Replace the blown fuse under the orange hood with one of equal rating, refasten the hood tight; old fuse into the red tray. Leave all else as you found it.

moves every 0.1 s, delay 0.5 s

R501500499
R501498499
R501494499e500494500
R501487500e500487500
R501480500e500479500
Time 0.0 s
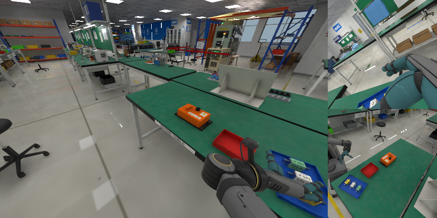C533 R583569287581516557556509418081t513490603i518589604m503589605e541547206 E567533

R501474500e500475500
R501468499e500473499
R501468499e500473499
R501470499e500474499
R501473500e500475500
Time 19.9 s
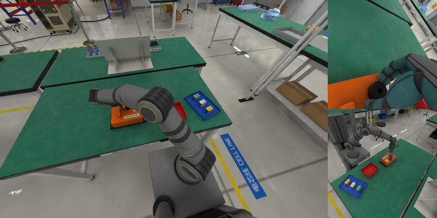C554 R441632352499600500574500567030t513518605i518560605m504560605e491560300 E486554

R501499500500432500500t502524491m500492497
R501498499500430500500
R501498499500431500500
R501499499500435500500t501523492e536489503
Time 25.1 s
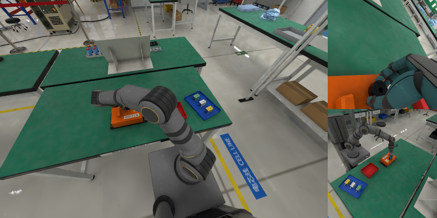C554 R441632352500600500539500592024t513521605i518557605m503558605e498553296 E486554

R501500500499445501500
R501501500500445501500
R501500500500445501500
R501499500499440501500
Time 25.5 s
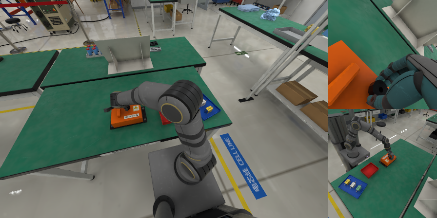C554 R441632351501600500459501591023t513522604i518557605m503558605e511545292 E486554

R501498501498436501500
R501498501498432501500
R501498502498431501500
R501499501498430501500
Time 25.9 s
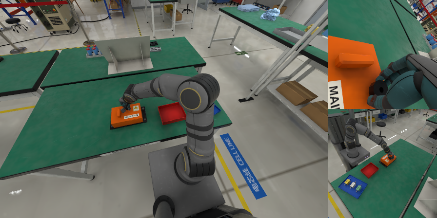C554 R441632351502600501412501547023t513521604i518557605m503558605e525549306 E486554

R502499501498433501500t501522493i500487497m500493498
R502499500498452500500t499509498i500495499m500497499
Rt499500500i499500500m500501500
R501499499499494499500t499499500i499501500m500501500
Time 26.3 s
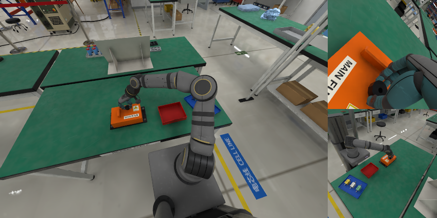C554 R441632351501600501404502470024t514521605i518556605m503557605e534572327 E486554

R501500500500503500500t499498500i499501500m500502500e503502501
R500500500500523500500t499498500i500502500m500502500e523492499
R500499500500544500500t499495500i500505500m500505500
R500499500500562500500t499493500i500508500m501506500
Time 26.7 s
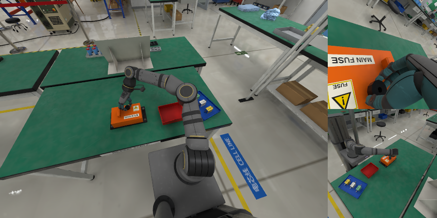C554 R442631351500600500439500420025t515520605i518558605m503558605e522584332 E486554

R500499499499568500500t499496500i500506500
R500500499499570501500i500502500
R500501499500569501500t499501500
R501502500500564501500
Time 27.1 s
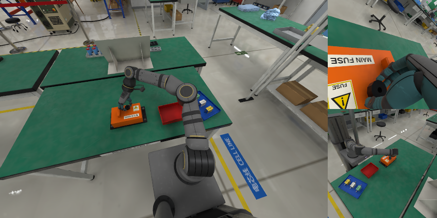C554 R441631351500600501424501435031t514516605i517560605m503561605e527581332 E486554

R501501501500559501500
R501498502501555501500
R500495502501554501500
R500494502501554501500
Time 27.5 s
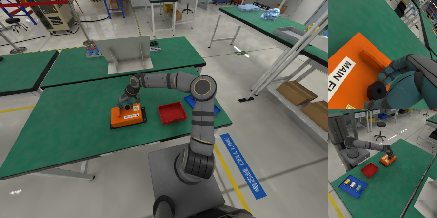C554 R441632351502600500401502511040t513512605i517565605m504565605e533560318 E486554

R499494503501557501500e470501481
R500496504502563500500e469508496
R500498504502568499500
R501498504502570499500
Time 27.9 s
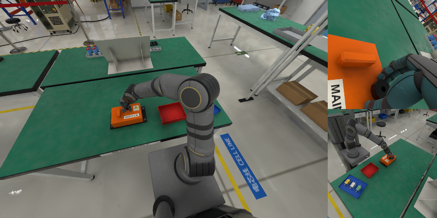C554 R441633351501600499430502571039t512513605i518565605m504565605e517546297 E486554

R501499502502570499500
R502499501501570499500t500502500i500499500
R501500499501555499500t500507500i500494500m500494500
R501500499500532499500t500513500i500488500m500488500
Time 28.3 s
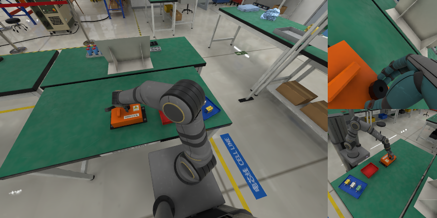C554 R441632352499600498494502600039t512513605i517565605m504565605e506547293 E486554

R501500500500511499500i500488500m500488500
R501499500500500499500t501505499i500497500m500500499
R500499500500483500500t502515495i500493497m500499498
R500500500500461500500t503525491i499487495m500496497
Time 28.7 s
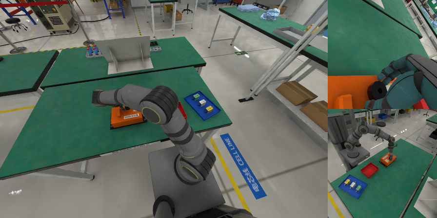C554 R441631352499600500568501574036t512515605i517563605m504564605e492558298 E486554

R501499500500443500500t503527490i499483494m500492497
R501498500500434500500t502527490i499482494m500490497
R501498500500431500500
R501498499500430500500
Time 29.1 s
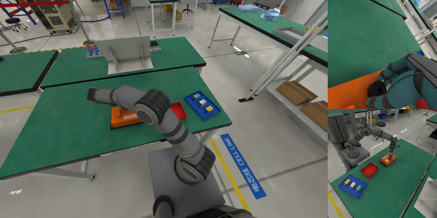C554 R441632352500600500572500570026t513520605i518559606m504560605e491559298 E486554

R501499499500433500500
R501499499500438501500
R502500500500443501500e535501523
R502500500500446501500
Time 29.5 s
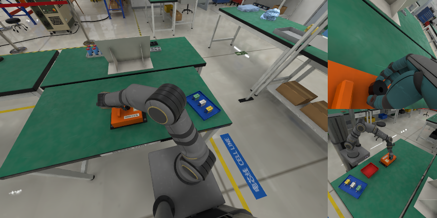C554 R441632352500600500518500598024t513522605i517557605m503558605e500551295 E486554

R501500501500447501500
R501499501499444501500
R501498501499439501500
R501498501499434501500
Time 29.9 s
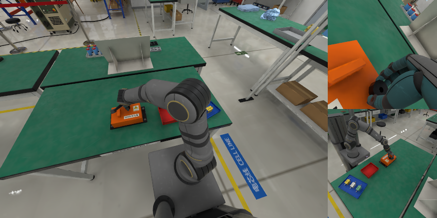C554 R441632351501600499436501577023t513522604i517557605m502559605e515545294 E486554

R501498502499431502500
R501499502499430501500
R501499501499430501500
R501499500499440500500t499527489
